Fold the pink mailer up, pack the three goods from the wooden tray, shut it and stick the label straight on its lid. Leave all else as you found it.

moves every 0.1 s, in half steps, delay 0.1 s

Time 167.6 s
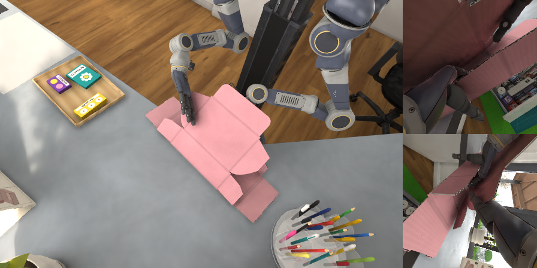C558 R493681384446563444570497429031t557603575i528642599m506655599r483645598l460623585e558669473 L535700364481596481569526567096t515512623i521394624m504393625r488394621l472397603e641662376

Lt501500499m500510502
Lm500510502
Lt501500499
L503520500t500501500
hold
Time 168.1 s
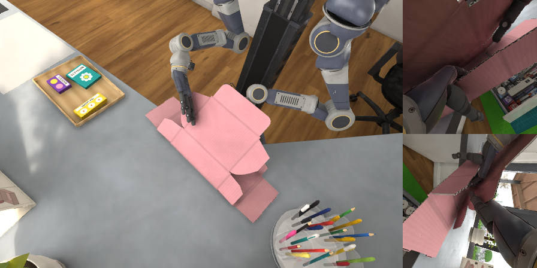C558 R493681384446563444570497429031t557603575i528642599m506655599r483645598l460623585e558669473 L535700364481596481569527567096t516512622i521394624m504393625r488394621l472397603e641662376

Lm500510503
hold
Lm500511503
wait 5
Lm501512503
hold
hold
hold
L504522502
hold
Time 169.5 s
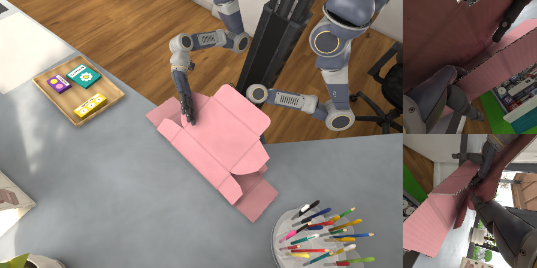C558 R493681384446563444570497429031t557603575i528642599m506655599r483645598l460623585e558669473 L535700364481596481569527567096t515513623i521394624m504393625r488394621l472397603e641662376

L503520500
Lm500513503
hold
Lt500499501
Lm501513503
hold
Lm501514503
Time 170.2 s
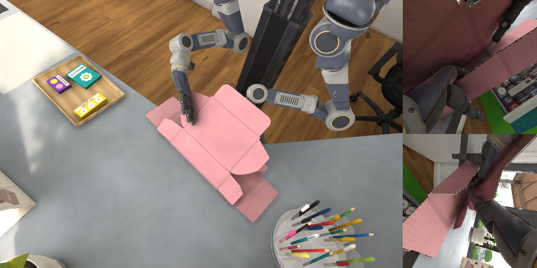C558 R493681384446563444570497429031t557603575i528642599m506655599r483645598l460623585e558669473 L535700364481596481569527567096t515512623i521394624m504393625r488394621l472397603e641662376

Lt499500500
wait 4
R494498490505498490500
R486492478508498479500
R479492473510498475500i502499501 L503522500
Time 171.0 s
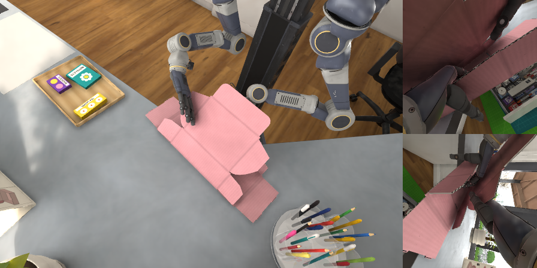C558 R491679381453570446570492429030t557603574i531641600m506655599r483645598l460623585e549672472 L535700364481596481569527567096t515512623i521394624m504393625r488394621l472397603e641662376

R476496473510498475500i498499501 Lt501500500m500515503
R476500473511500477500i497499501 Lm501515502
R478502472511502477500i496499502
R478504474509502476500i498498503
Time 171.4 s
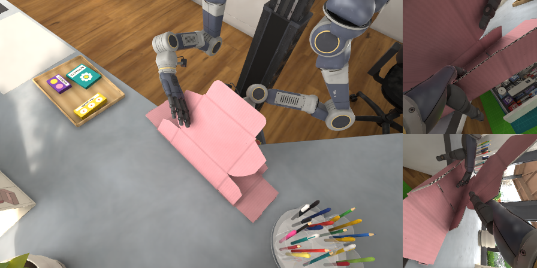C558 R487679376468581451569484429030t558603574i528640601m506655599r483645598l460623585e523675473 L535700364481596481569527567096t515512623i521394624m504393625r488394621l472397603e641662376

R479506479509502476500
R477510480509504476500 Lt500500499m500516502
R476510479509504476500
R476510479509504476500 Lm500516503
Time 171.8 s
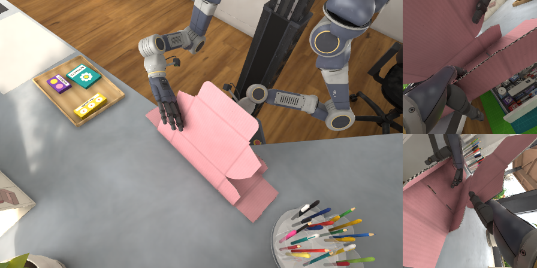C558 R484680373482588457564478427028t558603574i527637604m506655599r483645598l460623585e507672472 L535700364481596481569527567096t516512623i521394624m504393625r488394621l472397603e641662376

R473512478510504475500 Lt500499501
R473512478509504474500 Lt500498501
R474510480509504476500
R484506488504502486500
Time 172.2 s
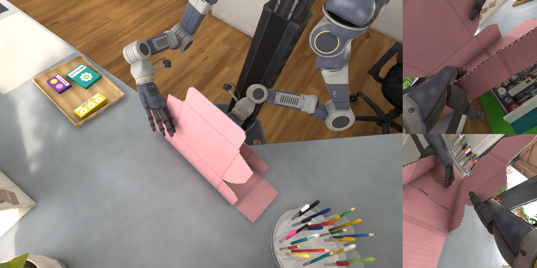C558 R479682368499594465557471423028t557603574i527637604m506655599r483645598l460623585e496668468 L535700364481596481569527567096t515510623i521394624m504393625r488394621l472397603e641662376

hold
L506520500
hold
Lt500502500
Lt500501500
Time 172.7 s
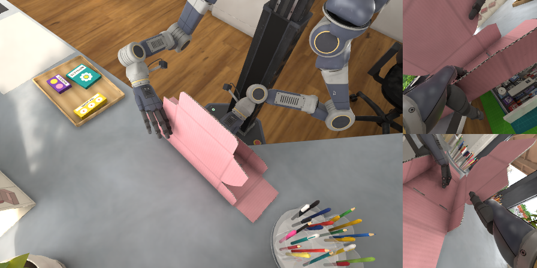C558 R479682368500593464557470423028t556603574i527637604m506655599r483645598l460623585e496668467 L535700364481596481569527567096t515510623i521394624m504394625r488394621l472397603e641662376

R499502498 Lt500502500
hold
hold
Ri498499500 Lt500501499
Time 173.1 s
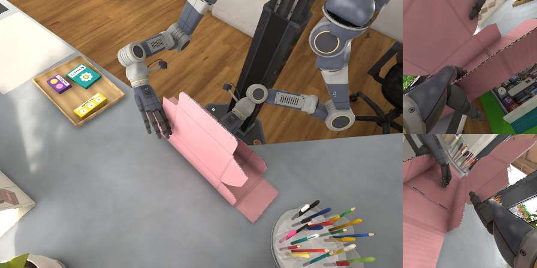C558 R479682368500593464557470423028t556603574i527637604m506655599r483645598l460623585e495668467 L535700364481596481569527567096t515512623i521394624m504394625r488394621l472397603e641662376

Ri497498501
Ri497498502
Ri498500500 Lt500499500
Lt500499501
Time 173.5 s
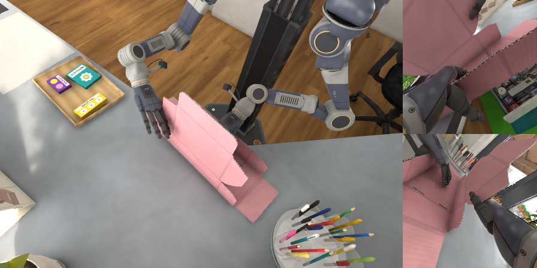C558 R479682368500593464557470423026t556603574i524634607m506655599r483645598l460623585e495668467 L535700364481596481569527567096t515513622i521394624m504394625r488394621l472397603e641662376

Ri499500500
hold
hold
hold
R489500509500498497500
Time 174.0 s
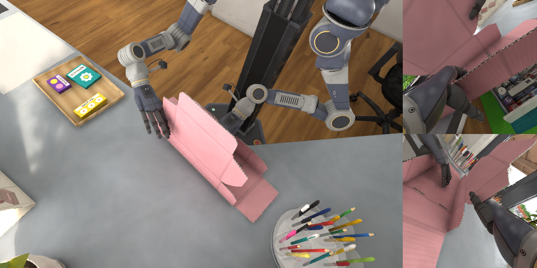C558 R479682368500593464557470423026t556603574i523634607m506655599r483645598l460623585e495668467 L535700364481596481569527567096t515512623i521394624m504394625r488394621l472397603e641662376

R480502520500498494500
R477502523499498493500e488494511 Lm501516503
R477502520501496492500
R506500495501502502500
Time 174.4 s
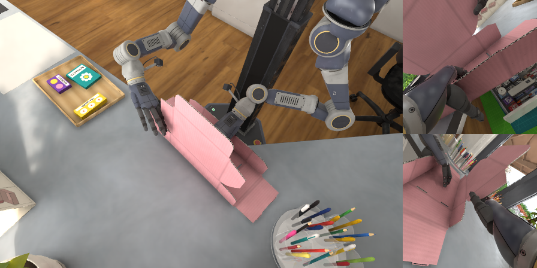C558 R475682372504593464557468424026t556604574i523634607m506655599r483645598l460623585e493667469 L535700364481596481569527567096t515512623i521394624m504394625r488394621l472397603e641662376

hold
R510500494500500503500 Lt499500500m501515502
hold
hold
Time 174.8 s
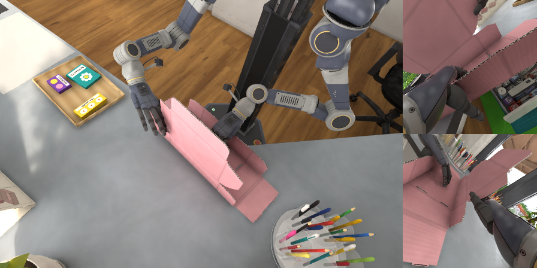C558 R476682371503593464557469424026t556604574i522634607m506655599r483645598l460623585e494667469 L535700364481596481569527567096t515512623i521394624m504394625r488394621l472397603e641662376

Rt501500500
Rt513489506i500495504m500496504r500499501 Lm500515502
Rt522463523i499489508m499487512r501492508l501498502
Rt510434540i499479514m498473519r502486513l504493508 Lt501500500
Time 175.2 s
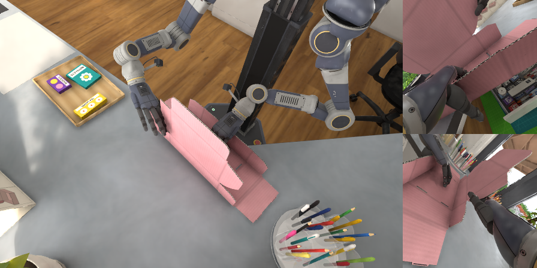C558 R476682371503593464557469424039t573583588i522626613m505647608r483640602l461622587e494667469 L535700364481596481569527567096t514512623i521394624m504394625r488394621l472397603e641662376

Rt473413543m498466519r504473519l508487513
Rt439418528m499471513r504472516l510485514
Rt448447509i500491504l507489509
Rt471477499i500495502m500488503r501489504
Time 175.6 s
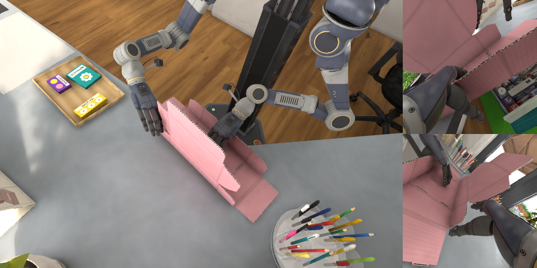C558 R476683371503593464557469424096t525497626i521609623m504614624r487611620l471607601e494667469 L535700364481596481569527567096t515512623i521394624m504394625r488394621l472397603e641662376

Rt490491497m500492501l501498502
Rt496496499 Lm500514503
Rl501499501
Rl501500500
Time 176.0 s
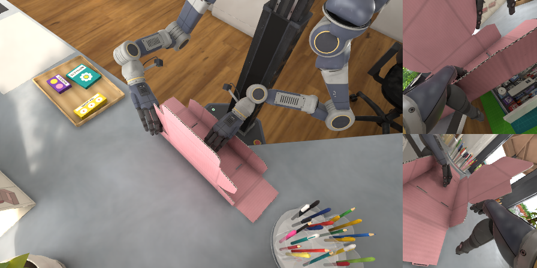C558 R476682371503593464557469424096t515488623i521606624m504606625r488607622l471604602e494667469 L535700364481596481569527567096t515512623i521394624m504394625r488394621l472397603e641662376

hold
Lm501514502
hold
hold
hold
Lm500514502
Lt500499500
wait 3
Lt500501500
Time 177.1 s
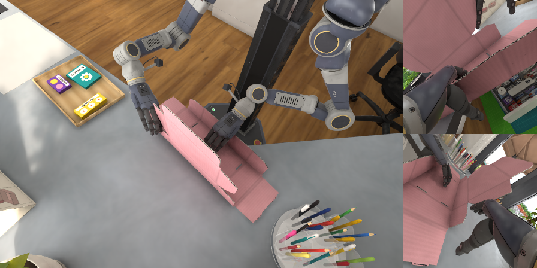C558 R476682371503593464557469424096t515488623i521606624m504606625r488607622l472603603e494667469 L535700364481596481569527567096t515512623i521394624m504394625r488394621l472397603e641662376

Lm500514503
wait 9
Lt499500500
hold
hold
R497500497498496491500t500510501i500495501m500495500r500495500l500496502
R493502495497492484500
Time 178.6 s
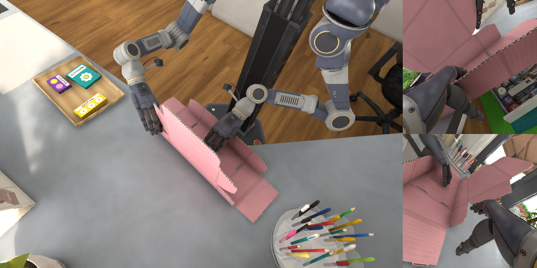C558 R476682371506593463557467425096t515490623i521604625m504605625r488606622l472602604e493667468 L535700364481596481569527567096t514512623i521394624m504393625r488394621l472397603e641662376

R491504492495492483500t500508501i500495501m500495500r500495500l500495502
R491506492495492483500t500506500i500500499m500495500r500495500l500495502 Lt501500500
R493506492495490483500t500506500m500495500r500495500l500495502
R495506494496490480500t500506500i500504498m500495500r500495500l499494502
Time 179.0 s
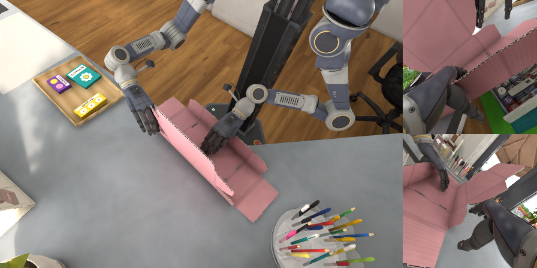C558 R475684369521590461557457430080t515501624i521595627m504598625r488599622l473591609e489665465 L535700364481596481569527567096t515512623i521394624m504393625r488394621l472397603e641662376

R498510491496490480500t500506500m500495500r500495500l499495501
R501514492495492483500t500506500m500495500r500495500l499497500
R505514490495492483500t500506500i500509497m500495500r500495500l499501499
R508516491497490481500t500505500m500495500r500495500l499503498
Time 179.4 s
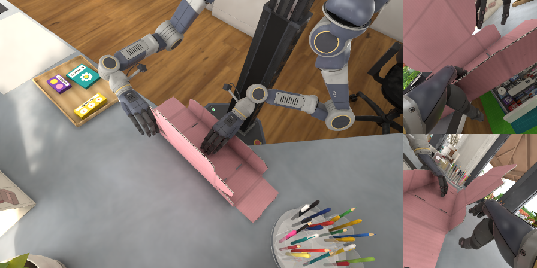C558 R475686367537584460554446435071t515508624i521596627m504592625r488592622l473582611e486662461 L535700364481596481569527567096t515512623i521394624m504394625r488394621l472397603e641662376

R508516491497490481500t500505500m500495500r500495500l499504498
R508516491494492481500t500505500m500495500r500495500l499504498 Lt500499500
R508516491494490481500m500495500r500495500l499508498 Lm501514503
R510516494495490483500t500504500m500495500r500495500
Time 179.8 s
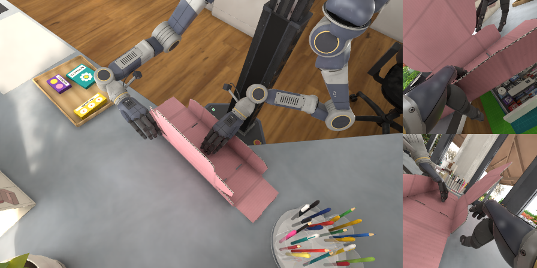C558 R478689365552576461550436442064t515513624i521599626m504586625r488586622l473584611e484660455 L535700364481596481569527567096t515511623i521394624m504394625r488394621l472397603e641662376

R514510507m500495500r500495500 Lm501514502
R520502523499502498500t500503500m500495500r500495500 Lt500501500
R522498528498504501500t500503500m500495500r500495500
R524500527498504501500i501504499m500495500r500495500
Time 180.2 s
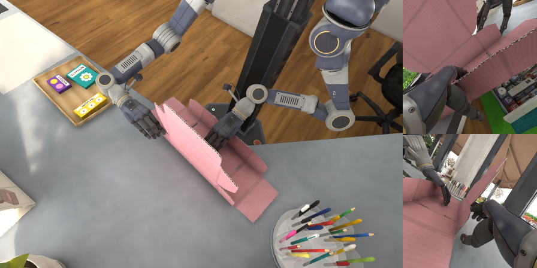C558 R481690368555573459548433443058t515517624i520600626m504580625r488580622l472590609e488663458 L535700364481596481569527567096t515512623i521394624m504394625r488394621l472397603e641662376

R524500527498504501500t500502500m500495500r500495500
R522500526498504501500t500502500m500495500r500495500
R524500521497506503500t500502500m500495500r500495500
R530500519497506503500t500497500m500495500r500495500
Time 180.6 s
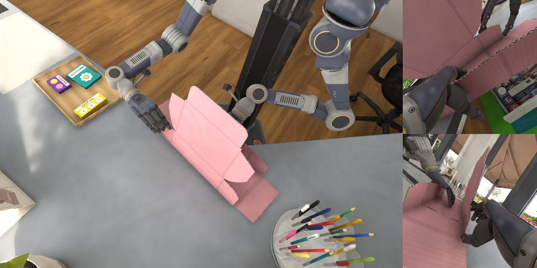C558 R487690374551574455546433442053t515519624i519602625m504572625r488573622l472590609e496668465 L535700364481596481569527567096t515512623i521394624m504394625r488394621l472397603e641662376

R534500518497508503500m500495500r500495500
R536502514495510504500m500495500r500495500
R536504508495510504500m500495500r500495500
R540504503495512504500t500499500m500496500r500495500 L505522503m500513503
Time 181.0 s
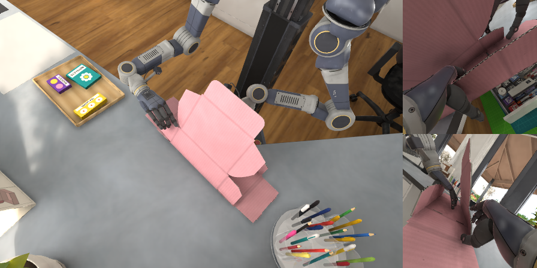C558 R493690376544573448542432440054t515515624i521604625m503566624r488566622l472590609e508673469 L535700364481596481569527567096t515512623i521394624m504394625r488394621l472397603e641662376

R540502497495514504500m501496501r500495500 L504522502
R537498491495514504500m501501500r499502500 L504518502
R533496487497514503500t500507499i500496501m501500499r500516500 L504518502
R534498484497514503500r500516500 Lt500499500
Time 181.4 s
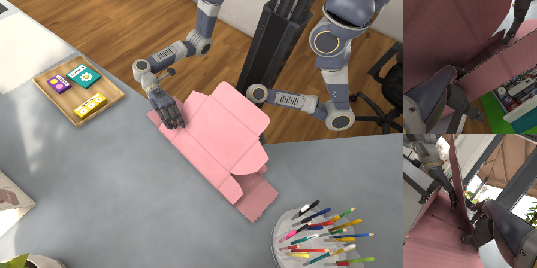C558 R499689374537572442537431438053t515516624i521603625m504566625r487569622l472590609e521675472 L535700364481596481569527567096t515512623i521394624m504395625r488394621l472397603e641662376

R530500479498514501500
R526502475500514500500m500499500 L504520502
R525504470500512500500t500504500i500498501m500500502r500499500 Lm501512503
R525508468503512500500t500505500i500497501m500503504 Lt500501500
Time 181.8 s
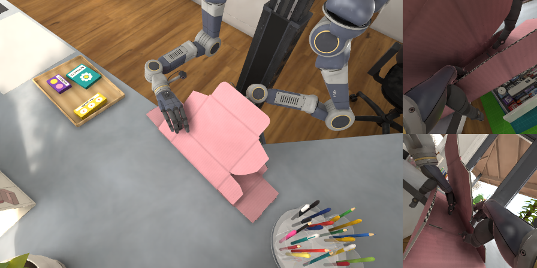C558 R504689369529572437531430435042t515522623i521600626m504560622r488580622l472590609e529675473 L535700364481596481569527567096t515511623i521394624m503394625r488394621l472397603e641662376

R521510463503512500500t501506499i500496501r500498500 Lm501512503
R513506467501512502500t501505500i500497501m500498500
R511504479t501506499i500496500m500496499r500498500 L503520500m501512502
R509504489503502500500t500506499i500496500m500495499r500498500
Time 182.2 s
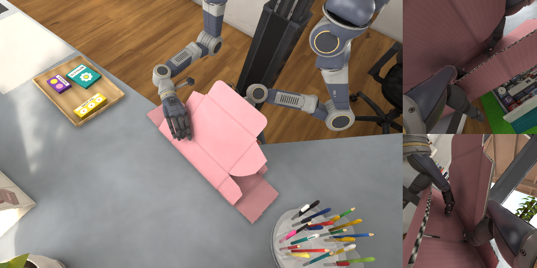C558 R506690363524572435526431432035t516528623i521595627m504563625r488578622l472590609e530675473 L535700364481596481569527567096t515513623i521394624m503394626r488394621l472397603e641662376

Rt500506499i500496500m500494499r500498500
Rt500506499i500496500m501493498r500498500 Lm502511502
Rt501506499i500496500m501492498r500497500
Rt501506499i500496500m501491498l500499500 Lt500499500
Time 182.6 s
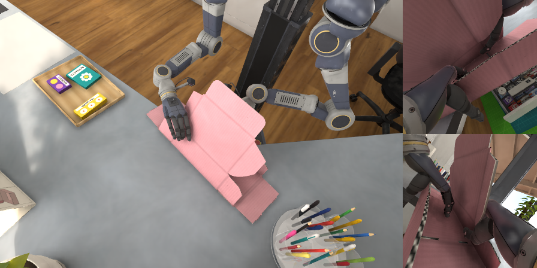C558 R506689363524572435525431432025t516534622i521589627m504561625r488574622l472590609e530675473 L535700364481596481569527567096t515513623i521394624m504394625r488394621l472397603e641662376

Rt500506499i500496500m501490497r500498500
Rt500506498i500496499m501489496r500498500 Lm501510502
Rt500506498i500495499m501488495r500498500l500498500
Rt501506498i500496499m500486495r500497500 Lt500501500
